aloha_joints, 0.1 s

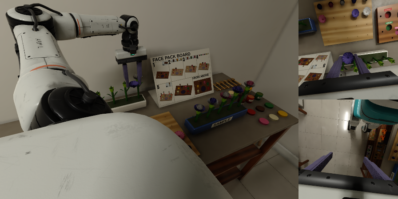R joints 99 42 -62 119 -66 115 -95, 331 -170 372, 0 0 -100, 0 100 0, 128. L joints 53 111 -63 86 -76 83 -112, 247 668 221, 1 -1 -100, -100 -1 0, 49. Torso joints 403. Base. Head 69 39. Camera 101 80 604, 28 72 -63, 93 -36 0
[0.924, 1.945, -1.105, 1.508, -1.328, 1.440, -1.958, 0.38, 1.732, 0.731, -1.086, 2.080, -1.144, 2.009, -1.665, 1.00, 0.403, 0.000, 0.000, 0.000, 1.201, 0.680]

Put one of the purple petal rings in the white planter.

[0.933, 1.906, -1.043, 1.305, -1.361, 1.543, -2.118, 0.30, 1.734, 0.729, -1.085, 2.078, -1.142, 2.011, -1.665, 1.00, 0.402, 0.000, 0.000, 0.000, 1.201, 0.680]
